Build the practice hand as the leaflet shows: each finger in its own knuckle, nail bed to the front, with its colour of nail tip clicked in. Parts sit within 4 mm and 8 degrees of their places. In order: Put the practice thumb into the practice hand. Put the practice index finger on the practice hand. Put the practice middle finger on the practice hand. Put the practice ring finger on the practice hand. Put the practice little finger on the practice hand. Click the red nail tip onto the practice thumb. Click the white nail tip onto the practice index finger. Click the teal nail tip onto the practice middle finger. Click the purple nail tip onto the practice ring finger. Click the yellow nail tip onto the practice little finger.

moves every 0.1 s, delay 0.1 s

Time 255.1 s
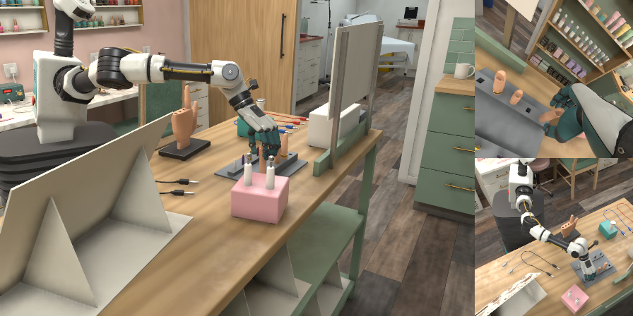C522 R518603511500600500583500445038t515520624i522573625m504574625r487574622l473576609e417545516

R497498500
hold
hold
Rm500499500r500498500l500498500
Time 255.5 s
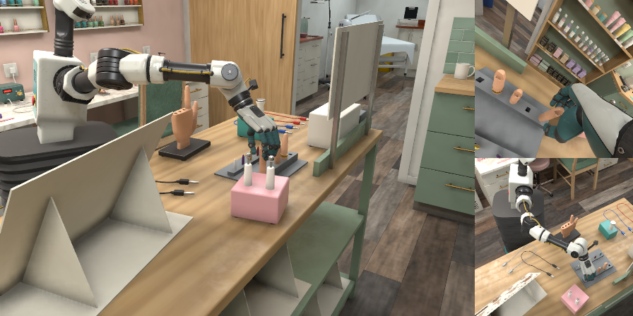C522 R517603511500600500583500445038t515520624i522573625m504574625r487574622l473576609e417545516

Rt500504501i499496501m500495500r500494500l500494500
Rm500495500
Rt500504500i500495500m500495500r500494500l500495500
Rt500505500i500493500m500495500r500494500l500495500
Rt500505500i500493500m500495500r500494500l500495500
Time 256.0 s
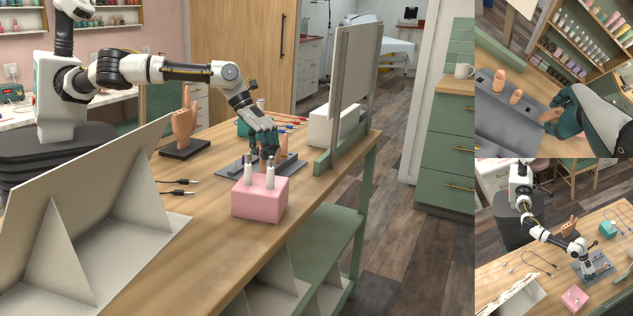C522 R517603511500600500583500445030t515524625i521569626m504569625r487568622l473570609e417545516

Rt500505500i500494500m500495500r500494500l500495500
Rt500505500i500493500m500495500r500494500l500495500
Rt500505500i500493500m500495500r500494500l500495500
Rt500505500i500493500m500495500r500494500l500495500
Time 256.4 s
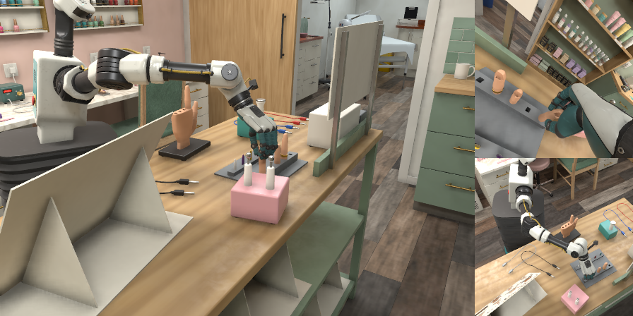C522 R517603511500600500583500445017t515529625i521561626m504562626r487560622l472564609e417545516

Rt500501500i500498500m500494500r500494500l500495500
Rt500507498i500495498m500498499l500494500
Rt501516495i499491497m500497498
Rt502522492i499489495m500496497
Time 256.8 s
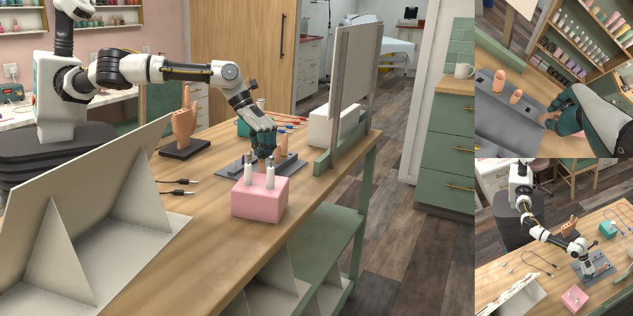C522 R517603511500600500583500445013t515530625i521557626m504559626r487553622l472557609e417545516

Rt501517494i499491496
Rt501516495i499490496m501493497r500498500l500498500
Ri499489496m501492497
R498494500t501516495
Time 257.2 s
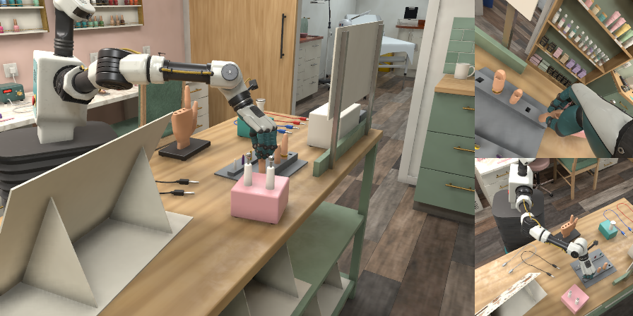C522 R517603511500600500583500445009t515534624i521557625m503560626r487552622l472554609e417545516

R498489500t501517494
R498484500t502518494
R497483501
R494480503i500489496m501492496
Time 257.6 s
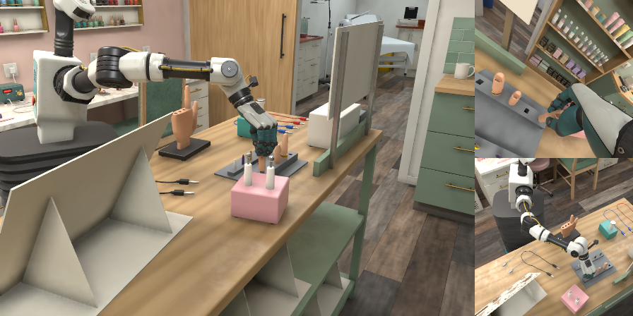C522 R518600511500600500583500445009t515534624i521556625m504560626r487551622l472553609e417544516

R490476507t502519493
R482470515i499488496m501491496
R474468524500499500500t502520493
R467469531500498500500
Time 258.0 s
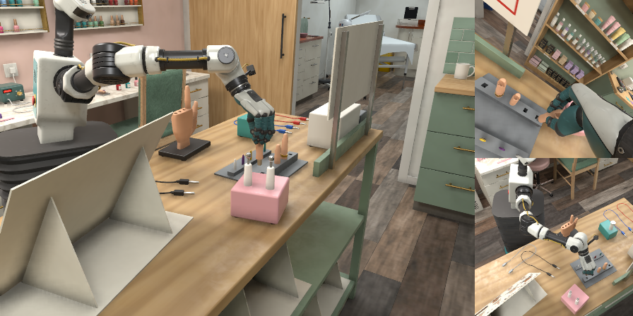C522 R514591514500600500583500445009t515534624i522555626m504560626r487551622l472553609e414541515

R463472536500498500500t502521492i499488495m500490496
R462475538500498501500
R462478538500498501500
R462479539500498501500
